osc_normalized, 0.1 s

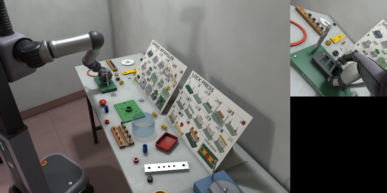R 508 -130 49, 7 11 -99, 90 -43 1, 41, tips 12 12 104, 20 66 105, 5 65 105, -8 36 47. Base. Camera -482 -1196 887, 66 49 -57, 59 -81 -2

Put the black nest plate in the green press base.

[0.000, 0.000, -0.016, 0.000, 0.000, 0.000, 0.34, 0.000, 0.000, 0.000, 0.000, 0.000, 0.000, 0.000, 0.000, 0.000, 0.000, 0.000, 0.000, 0.000, 0.000, 0.000]
